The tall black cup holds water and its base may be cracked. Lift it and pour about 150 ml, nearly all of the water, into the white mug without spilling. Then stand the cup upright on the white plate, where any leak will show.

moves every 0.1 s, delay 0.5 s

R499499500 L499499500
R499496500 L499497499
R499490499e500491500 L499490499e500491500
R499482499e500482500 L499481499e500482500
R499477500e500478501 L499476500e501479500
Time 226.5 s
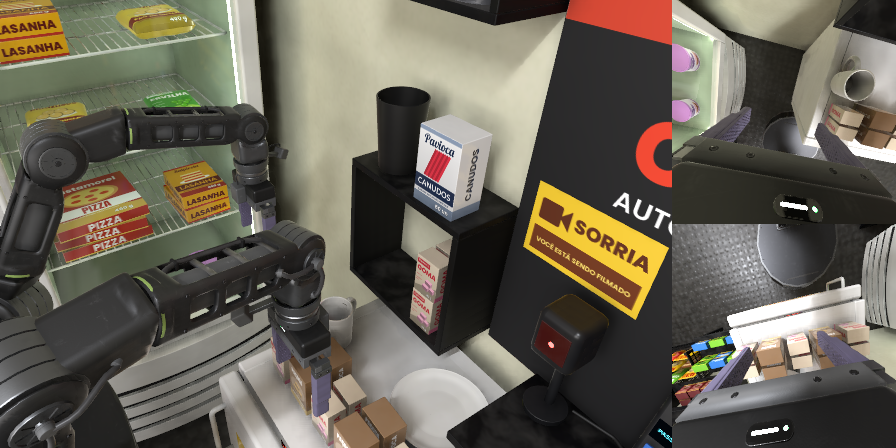C535 R485674381500600500446500584110e429594318 L455674480500600500554500416110e383599436

R499476500e500480501 L499476500e501480500
R499478500e500480500 L499479500e501480500
R499484499e501480501 L499485499e501480500
R499493499e501488501 L499493499e501488500
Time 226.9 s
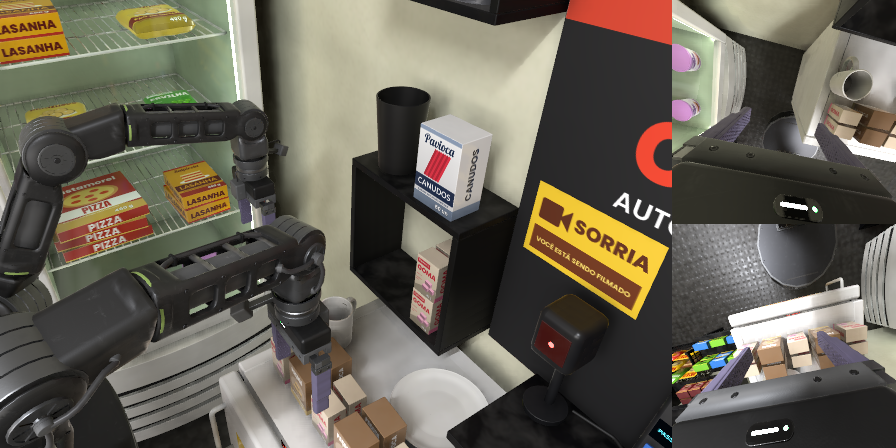C535 R485671381500600500446500584110e429592318 L455671480500600500554500416110e383598436

hold
hold
hold
hold
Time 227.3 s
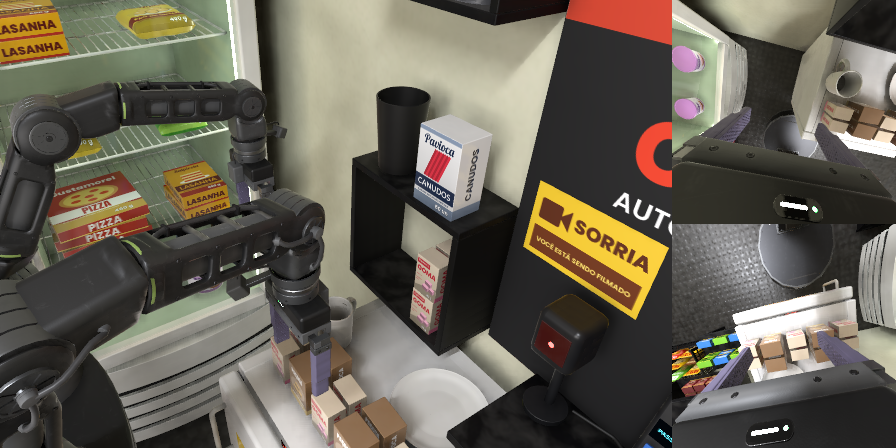C535 R485661381500600500446500584110e429583318 L455661480500600500554500416110e383588436

R500498501500499499500
R502497503500497498500
R504497505501494497500
R506496506501491496500
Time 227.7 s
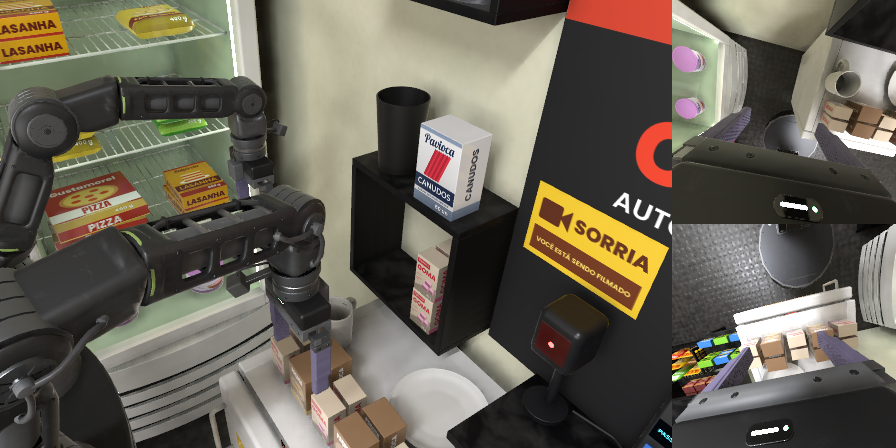C535 R485661381500600500446500584110e429580318 L455661480500600500554500416110e383585436

R509494508501487494500
R511493511501484493500
R512492512500483493500
R512491513500482492500
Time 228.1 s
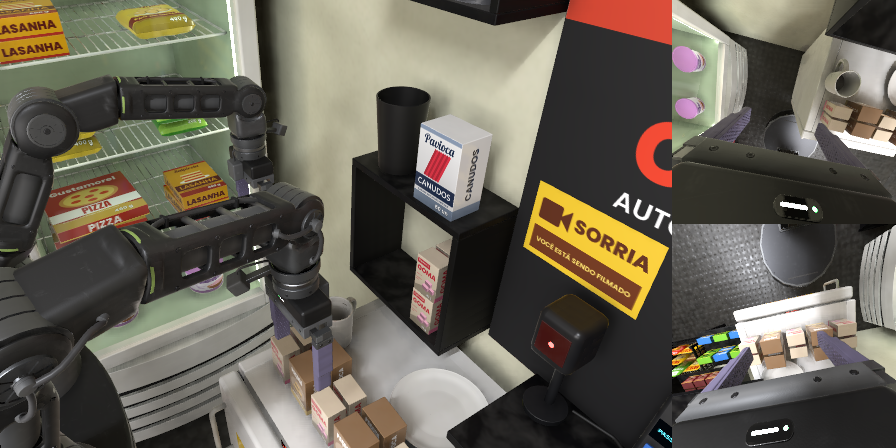C535 R486660382502600500443501582110e429580318 L455661480500600500554500416110e383585436

R512490514500481491500
R513489514500481491500
R513490516500482491500
R512490517499482491500
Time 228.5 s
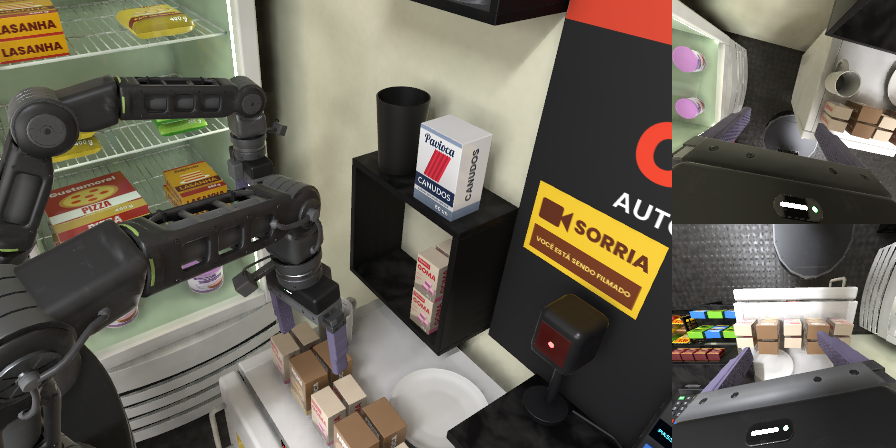C535 R490658386510599503427506568110e430580319 L455661480500600500554500416110e383585436

R512489517498481491500
R512489515498481490500
R511488515498482490500
R510487516498482490500
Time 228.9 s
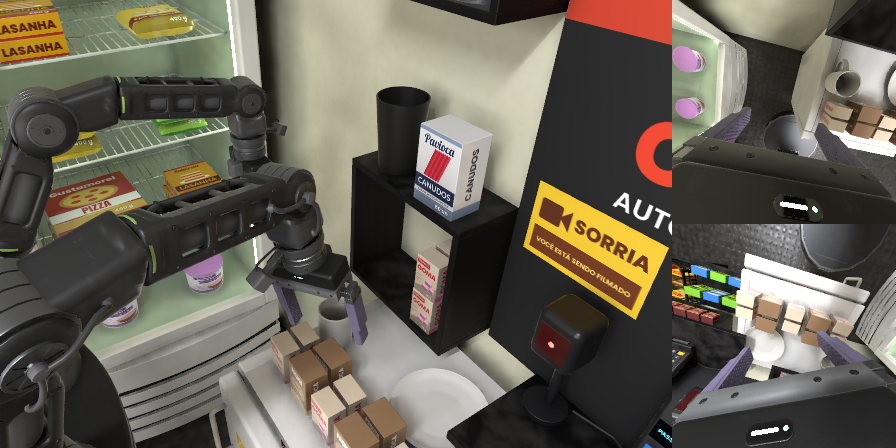C535 R497654393522597507412516545110e430580321 L455661480500600500554500416110e383585436

R509486517497482490500
R508485517496482490500
R508485518496483490500
R508486519496483489500
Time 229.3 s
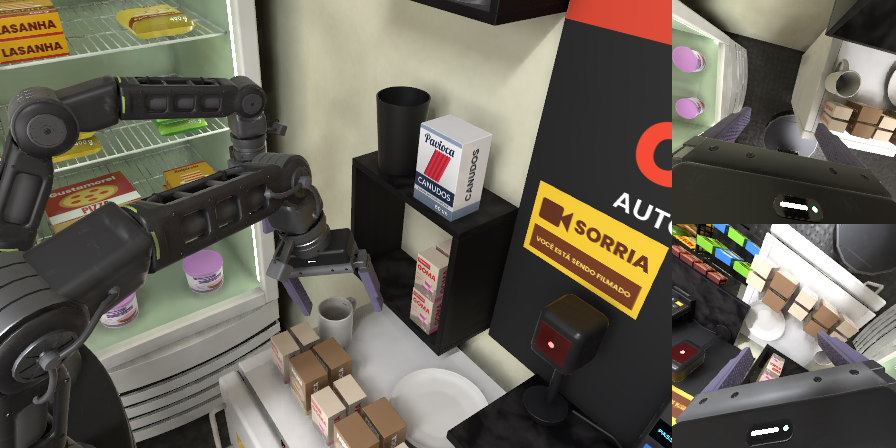C535 R502649400533594512406530517110e431580323 L455661480500600500554500416110e383585436

R509486520496482489500
R509485521496482489500
R509485521495483489500
R508484520495484489500
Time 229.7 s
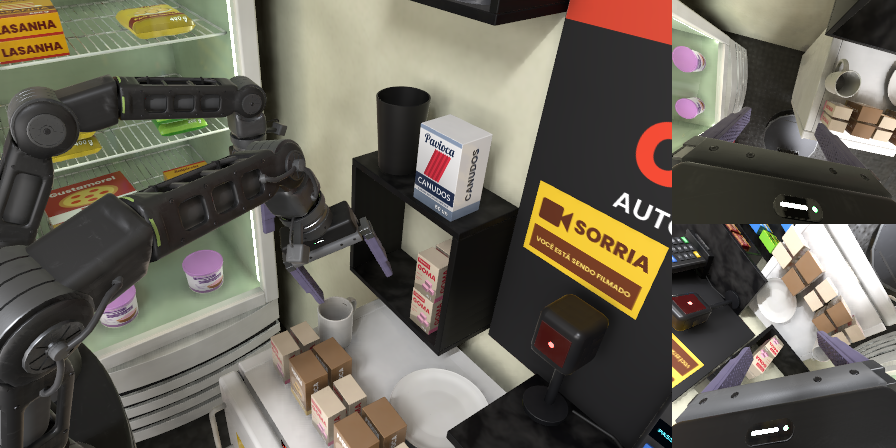C535 R507643408542589517411544489110e431580325 L455661480500600500554500416110e383585436

R506484519495484489500
R505484519495483488500
R504483519494484488500
R503482520494484488500
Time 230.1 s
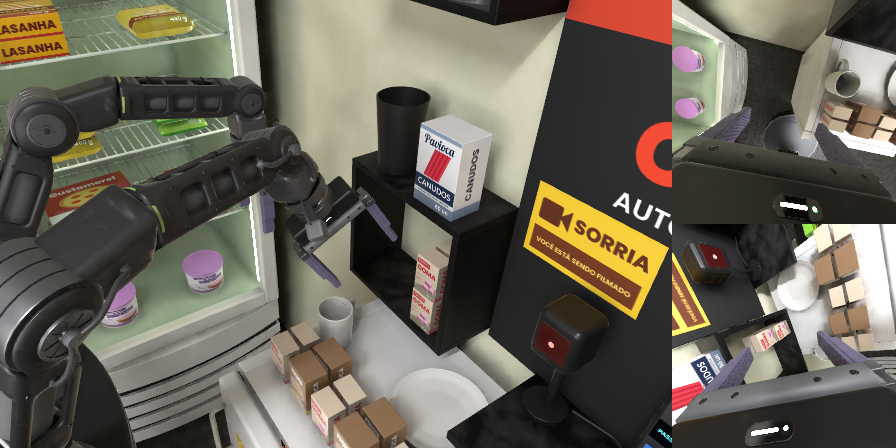C535 R512636418551582525428557460110e432580329 L455661480500600500554500416110e383585436

R503482521494484487500
R504482520494485487500
R504482520493485487500
R505482520493485487500
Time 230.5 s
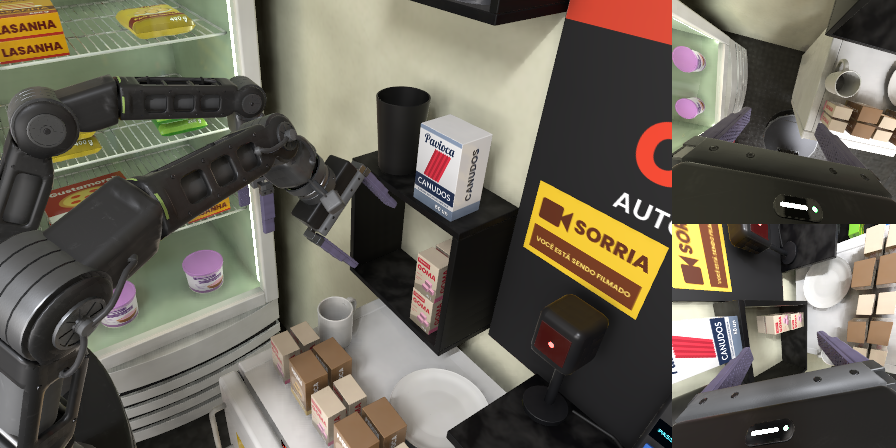C535 R514630426557576531449562441110e433580331 L455661480500600500554500416110e383585436

R504482520493486487500
R503482520493486486500
R503482520493486486500
R503482520493486486500
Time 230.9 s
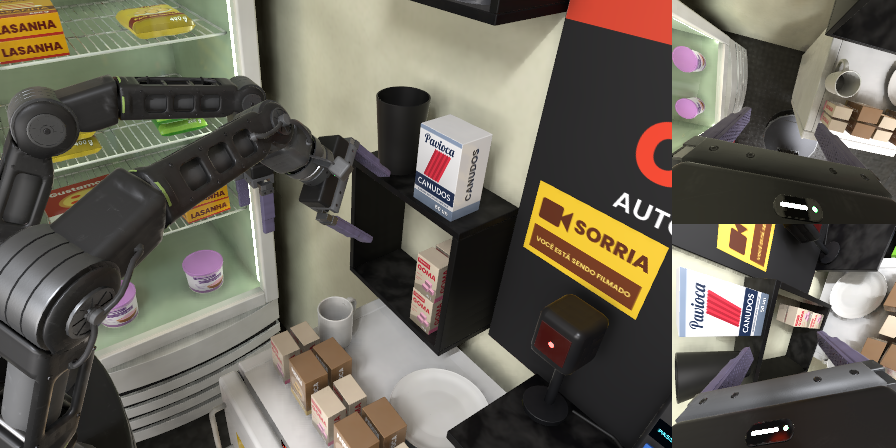C535 R516622437563567539481562424110e434581336 L455661480500600500554500416110e383585436

R502482521493487486500
R501481521493487486500
R500481521493487485500
R499480519493488485500
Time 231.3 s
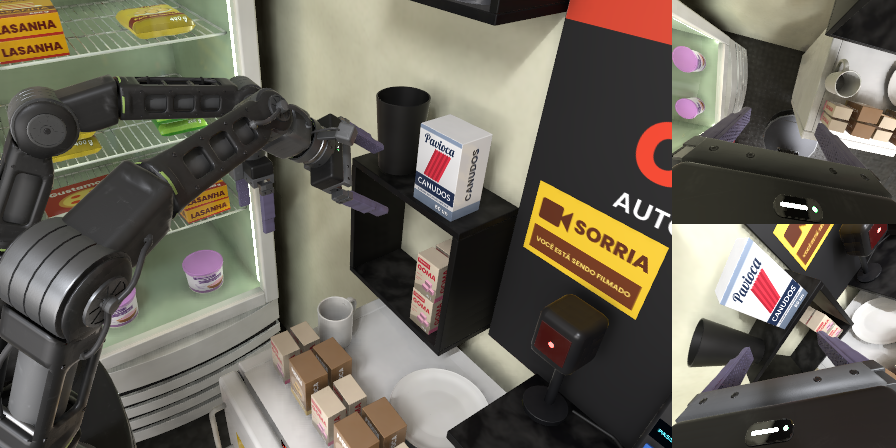C535 R518615445567560545507554416110e435581339 L455661480500600500554500416110e383585436

R498480520493488485500
R498481521492488484500
R498483520493489485500
R496484518494491486500
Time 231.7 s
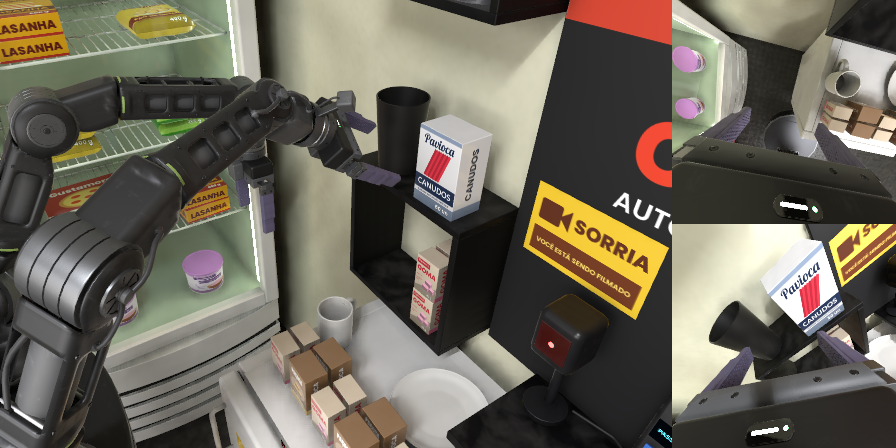C535 R520606456569550553538537415110e437583344 L455661480500600500554500416110e383585436

R496487514495492488500
R497490511496494491500
R499493507497496494500
R498495504499498496500
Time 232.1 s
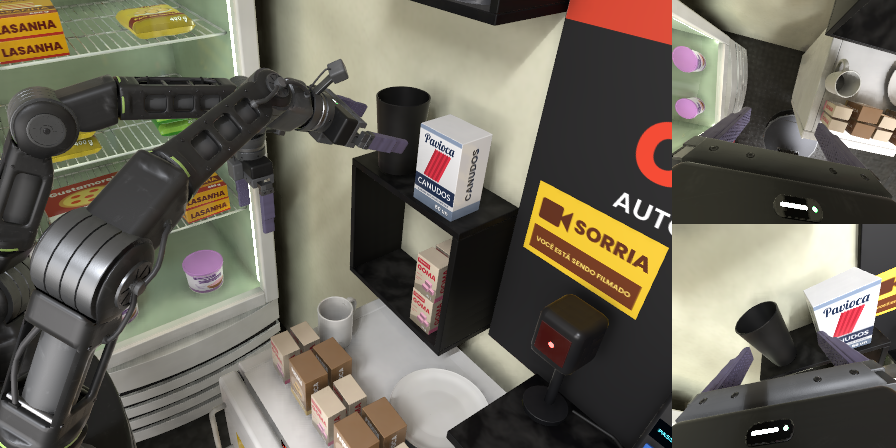C535 R519598465569541560559516421110e438585348 L455661480500600500554500416110e383585436

R499496501500499498500
hold
hold
hold
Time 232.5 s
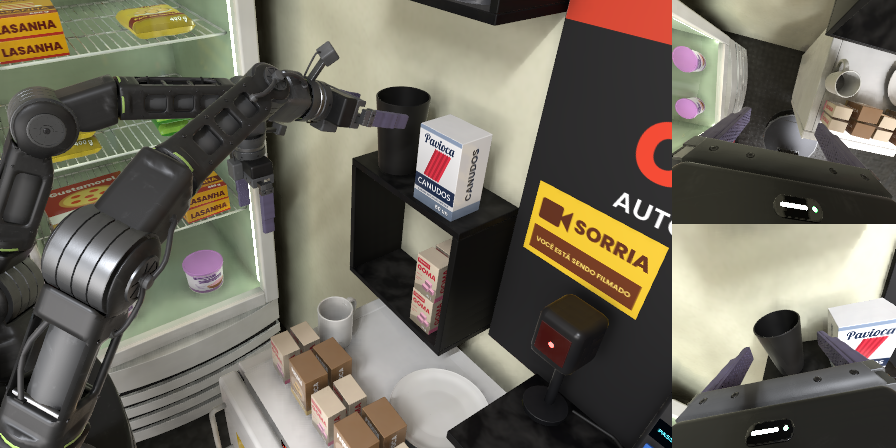C535 R518594471569536563568501426110e438586351 L455661480500600500554500416110e383585436

hold
R499499498
R498499497
hold
hold
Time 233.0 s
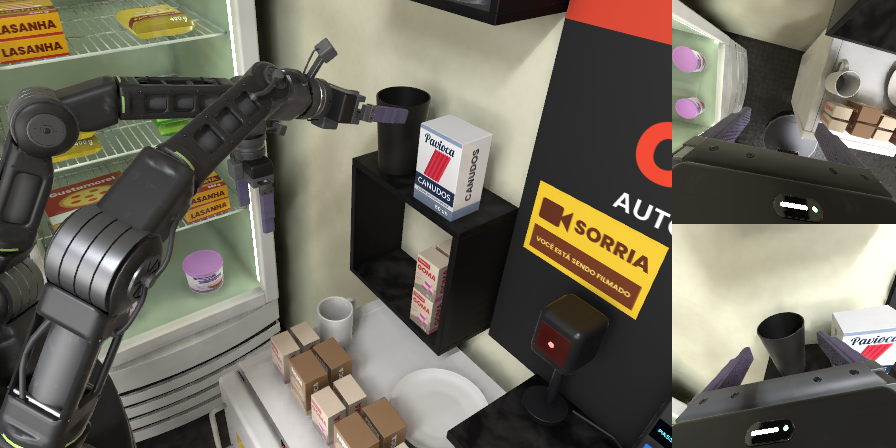C535 R518593472569535564568500427110e438586351 L455661480500600500554500416110e383585436

R499499499
hold
hold
R499499500
R500500501
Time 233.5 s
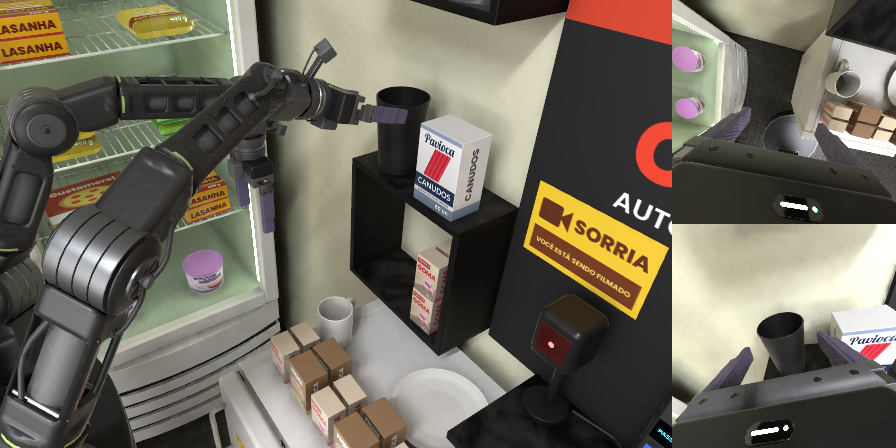C535 R518593471569535564568500427110e438585351 L455661480500600500554500416110e383585436

R503501503
R506502505
R508504507
R509505509
R510505511
R510505511
R511506511
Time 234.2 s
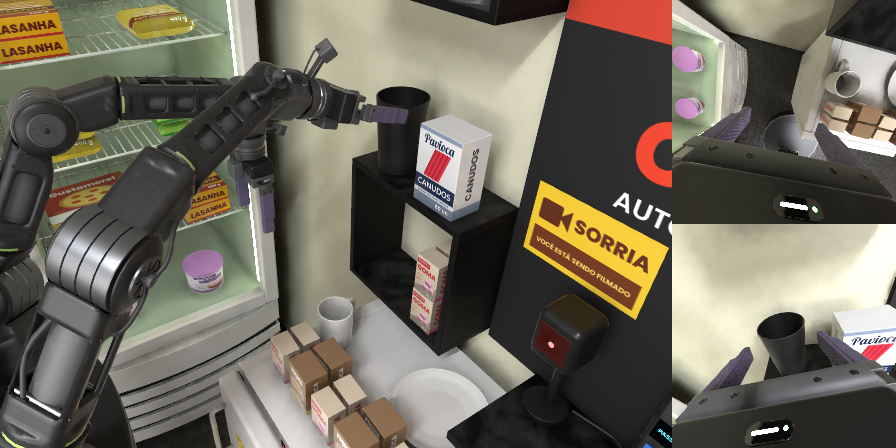C535 R519594473569535564568500427110e439587353 L455661480500600500554500416110e383585436

R511506512
R511506511
R511506511
R511505510
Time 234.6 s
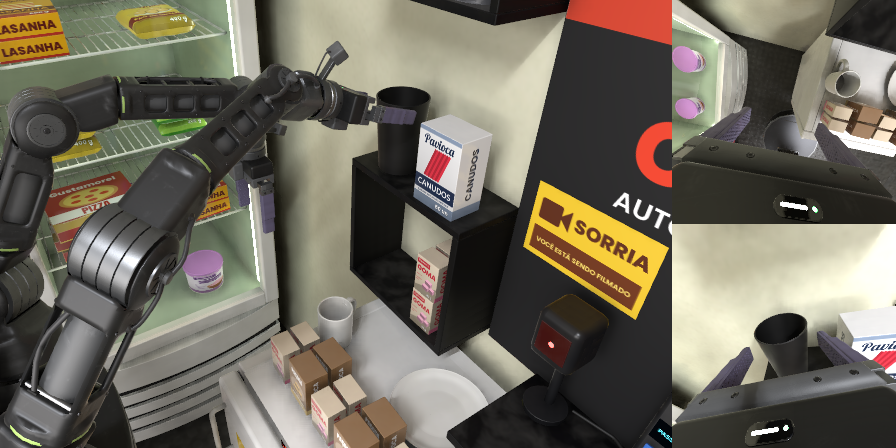C535 R523596477568535564568500427110e441590358 L455661480500600500554500416110e383585436

R510505509
R508504507
R506503506
R504501504501501500500
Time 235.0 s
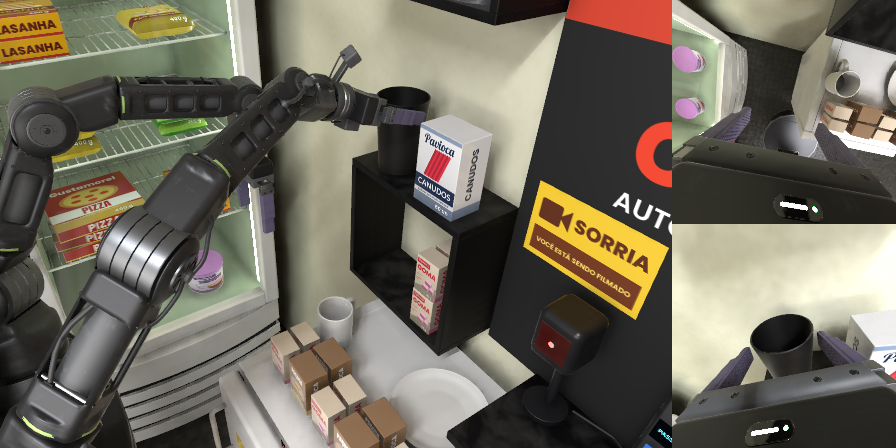C535 R529600483569535564568500427110e445597367 L455661480500600500554500416110e383585436

R502500501
R500499500
hold
hold
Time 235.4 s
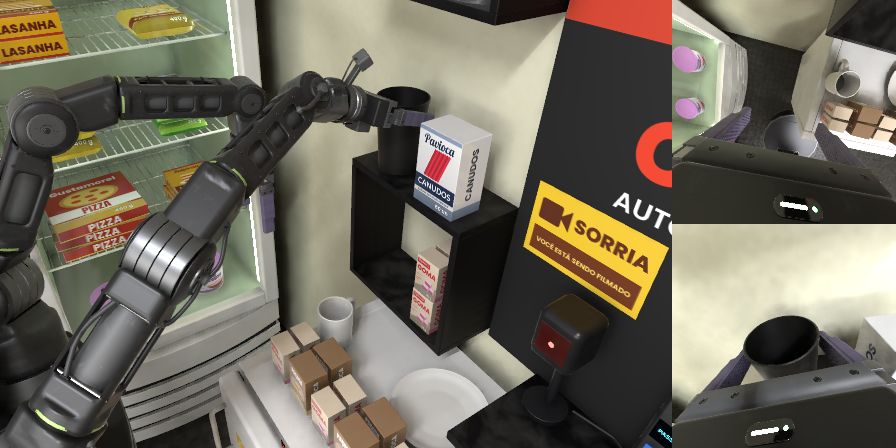C535 R533602487568535564568500427110e447602372 L455661480500600500554500416110e383585436

R499499498
hold
R499499498500500500493
hold
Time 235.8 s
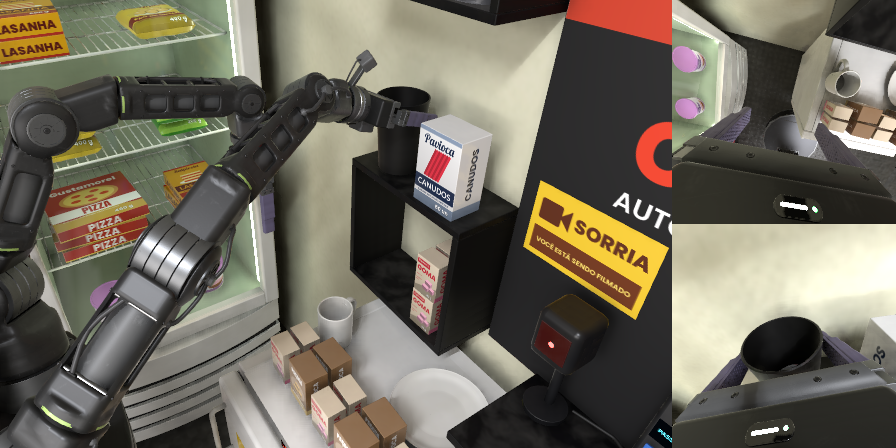C535 R535603489569535564568500426110e447605375 L455661480500600500554500416110e383585436

hold
hold
R499499499500500500493
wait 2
R499499498
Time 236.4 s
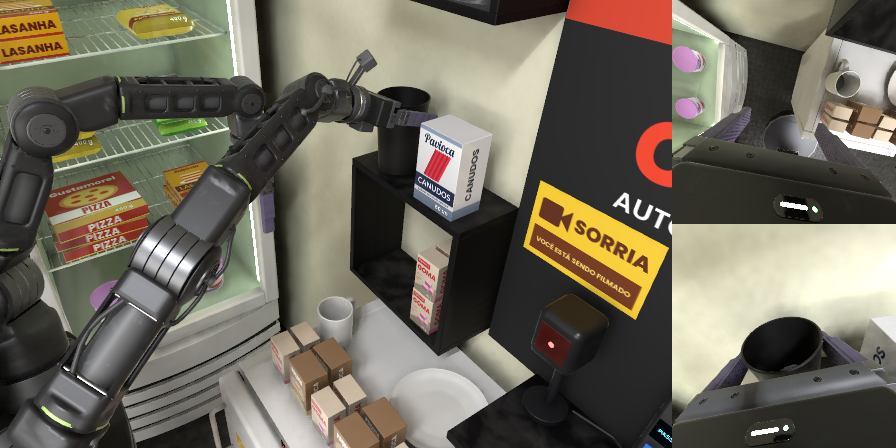C535 R535603488569535564568500426103e447605375 L455661480500600500554500416110e383585436

R499499498500500499493
R499499498500500499504
hold
hold
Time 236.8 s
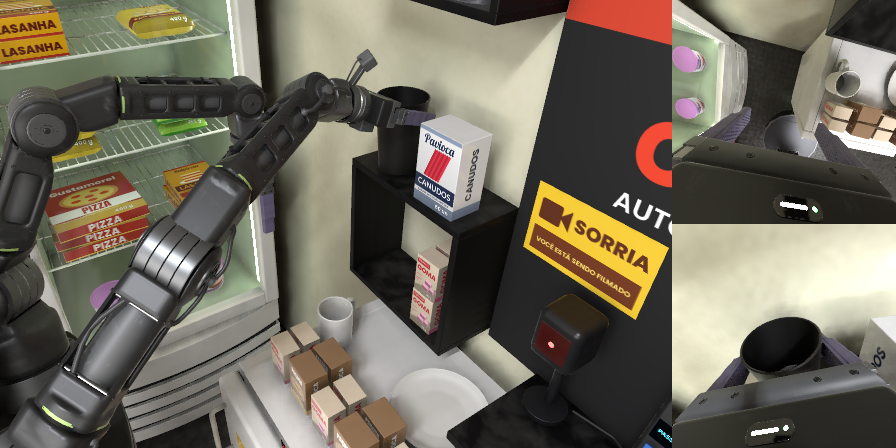C535 R535603489569535564568500426101e447605375 L455661480500600500554500416110e383585436

hold
hold
hold
R499499499500500500500
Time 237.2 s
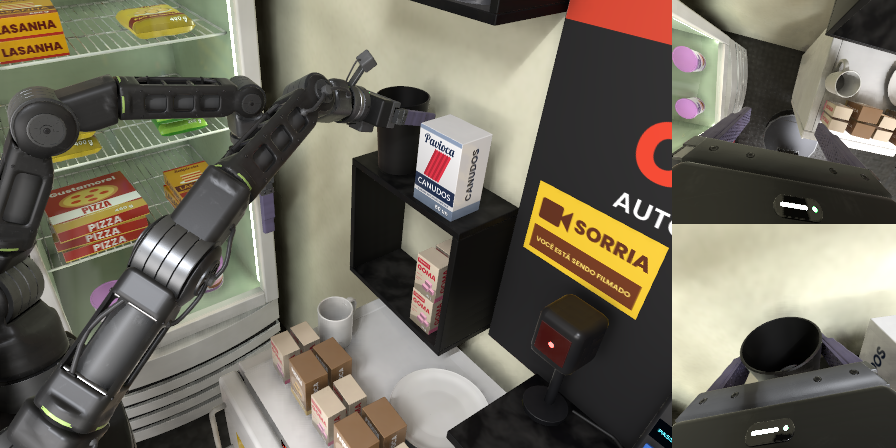C535 R535602489569534564568500426100e447605375 L455661480500600500554500416110e383585436

R500498498
R499496498
R499494497
R497492497
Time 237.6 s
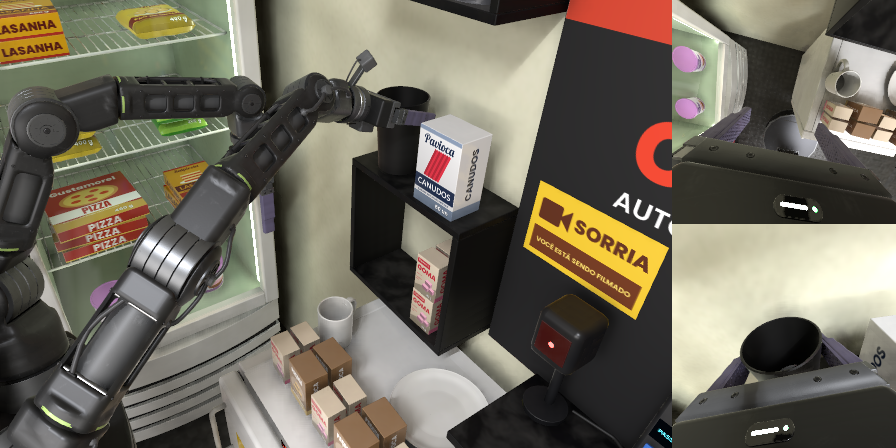C535 R535603489569534564568500426100e447605375 L455661480500600500554500416110e383585436

R497491496
R497491496
R496491496
R494492494
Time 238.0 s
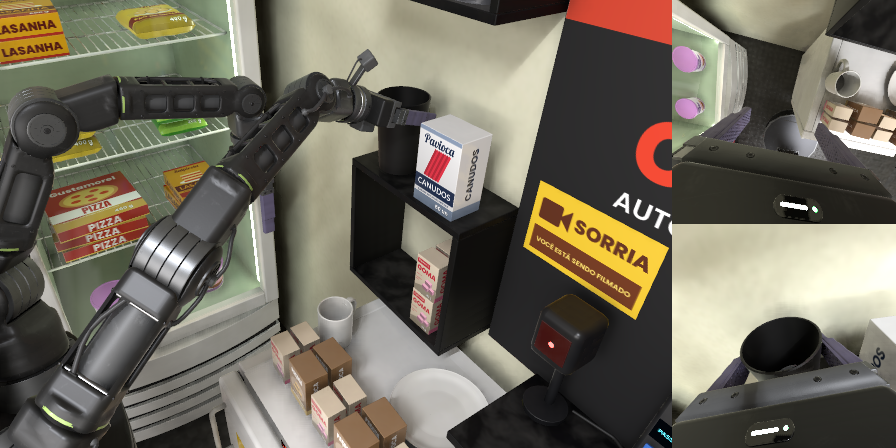C535 R535602488569535563568500426100e447606376 L455661480500600500554500416110e383585436

R492493491
R487493485
R483494480
R480496477
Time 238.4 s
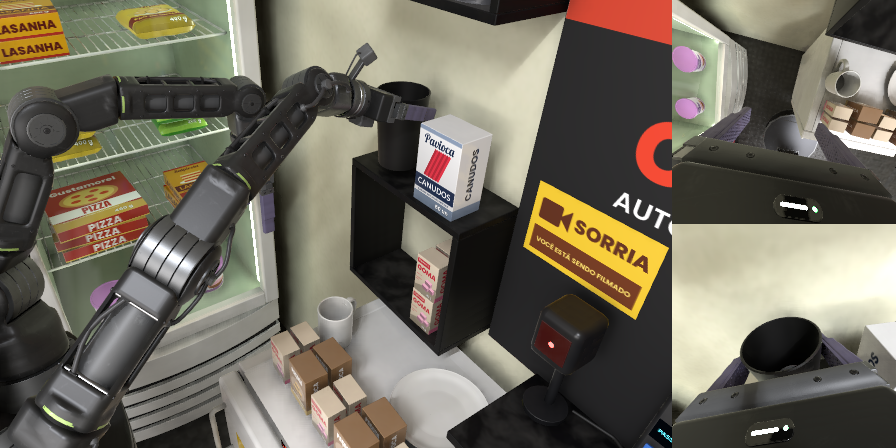C535 R535599488569535564568500426100e447605376 L455661480500600500554500416110e383585436

R479500476
R478501476
R478502475
R479502474
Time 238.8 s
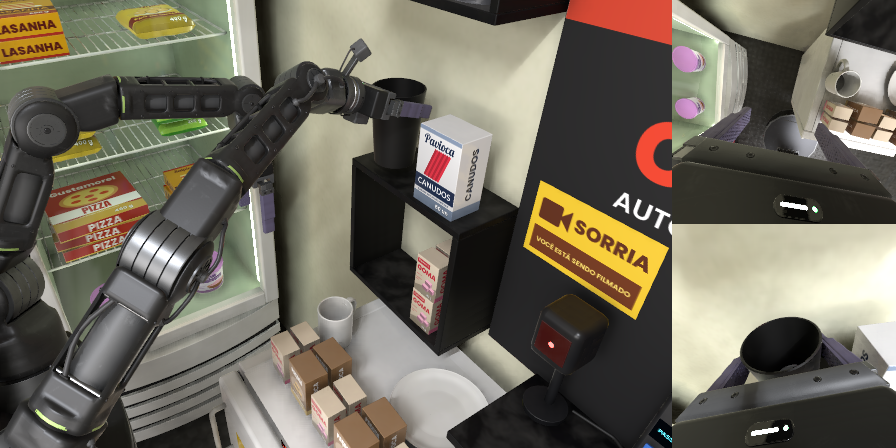C535 R530596483569534564568500426100e444596366 L455661480500600500554500416110e383585436

R481503475
R486505478
R491508480499500500500
R495515480498500499500
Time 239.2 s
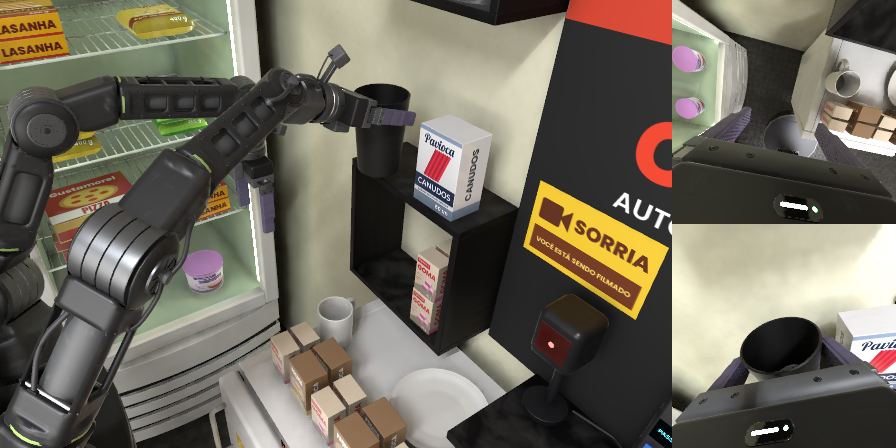C535 R522597475569534564568500427100e440588355 L455661480500600500554500416110e383585436

R497521479498499497500
R498528479497499496500
R499533481495499496500
R501534484495498496500
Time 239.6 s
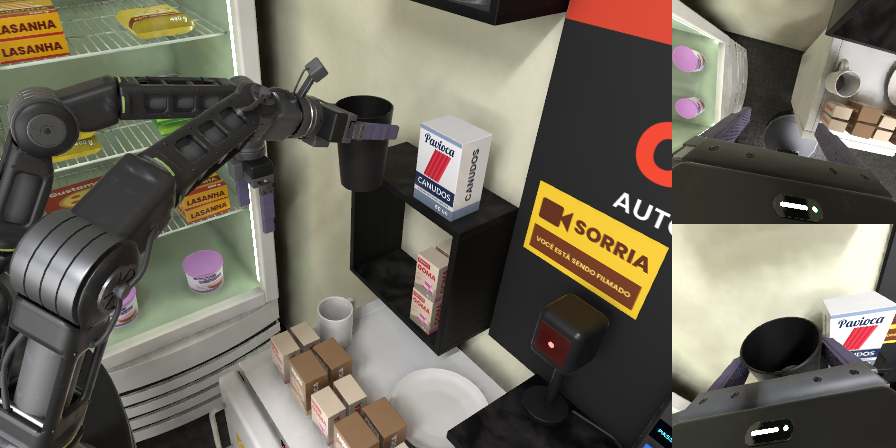C535 R514599464569534564568500427100e435582343 L455661480500600500554500416110e383585436

R503532487495498495500
R503532489493498494500
R502532491492497493500
R502532493490496491500
